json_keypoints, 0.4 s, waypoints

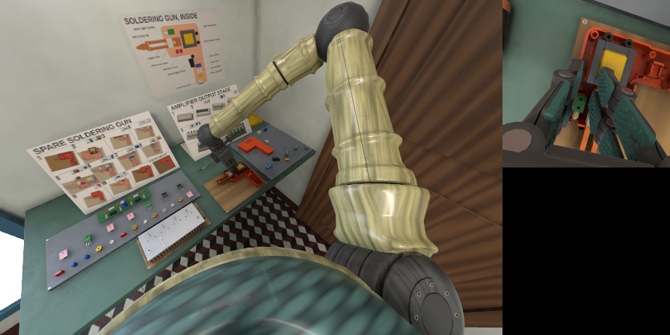R 680 -205 858, 8 -34 -94, -97 -25 0, 19. Base. Head -27 47. Camera 122 -36 1454, 61 -30 -73, -45 -89 0
{"arm": {"points": [670.3, -163.7, 970.1, 699.1, -199.8, 857.6, 661.7, -209.3, 857.8]}, "base": [0.0, 0.0, 0.000], "head": [-0.463, 0.819]}

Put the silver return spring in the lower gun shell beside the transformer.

{"arm": {"points": [680.3, -223.1, 998.9, 703.7, -257.4, 884.1, 659.1, -259.0, 884.2]}, "head": [-0.460, 0.818]}
